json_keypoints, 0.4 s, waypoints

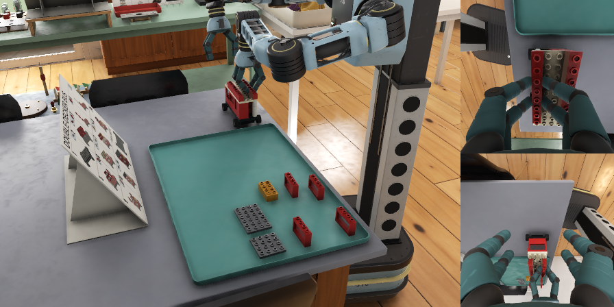R 469 -241 919, -8 34 -94, -97 -22 0, 80, tips 19 -48 131, 19 48 131, -19 48 131, -19 -48 131. L 399 -32 875, -1 -1 -100, 98 21 -1, 8, tips 19 12 129, 19 -13 130, -19 -13 130, -19 12 130. Base. Camera 574 1417 1510, -6 -85 -52, -100 9 -3
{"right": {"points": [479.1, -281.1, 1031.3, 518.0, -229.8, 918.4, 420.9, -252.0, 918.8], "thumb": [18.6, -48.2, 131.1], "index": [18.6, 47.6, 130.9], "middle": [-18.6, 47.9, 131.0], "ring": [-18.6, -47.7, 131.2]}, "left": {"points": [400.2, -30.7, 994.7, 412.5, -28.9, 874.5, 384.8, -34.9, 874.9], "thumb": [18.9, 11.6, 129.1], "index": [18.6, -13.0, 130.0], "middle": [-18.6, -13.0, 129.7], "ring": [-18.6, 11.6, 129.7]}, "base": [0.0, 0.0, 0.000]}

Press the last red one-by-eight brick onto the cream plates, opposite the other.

{"right": {"points": [480.7, -281.1, 1030.8, 519.5, -229.8, 917.8, 422.2, -252.1, 918.4], "thumb": [18.6, -48.5, 131.0], "index": [18.6, 47.8, 131.1], "middle": [-18.6, 48.0, 130.8], "ring": [-18.6, -47.4, 131.0]}, "left": {"points": [401.7, -31.1, 991.3, 409.4, -29.4, 871.1, 389.8, -33.7, 871.5], "thumb": [18.8, -8.9, 118.5], "index": [18.6, 21.0, 108.6], "middle": [-18.6, 19.2, 109.0], "ring": [-18.6, -21.1, 109.0]}, "base": [-0.1, 0.1, 0.000]}
